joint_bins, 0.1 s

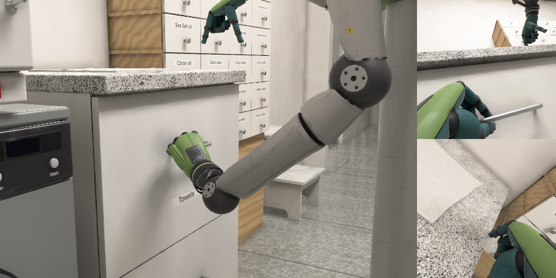R joints 60 18 -57 89 42 -77 29, 618 0 989, 0 0 -100, 89 46 0, 72, tips 15 -12 123, 16 105 124, 6 44 75, -10 40 67, -21 39 60. L joints -13 -2 23 64 148 -67 -136, 415 269 715, 90 -31 -29, -35 -15 -92, 0, tips 15 -39 124, 16 -56 125, 7 -44 69, -10 -40 61, -21 -39 55. Camera -442 842 923, 79 -59 -17, -60 -80 0

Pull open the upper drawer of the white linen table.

123 134 127 141 122 130 133 159 128 131 128 128 124 128 128 128 128 128 128 128 128 128 128 124 129 123 131 134 129 124 0 128 128 128 128 128 128 128 128 128 128 128 128 128 128 127
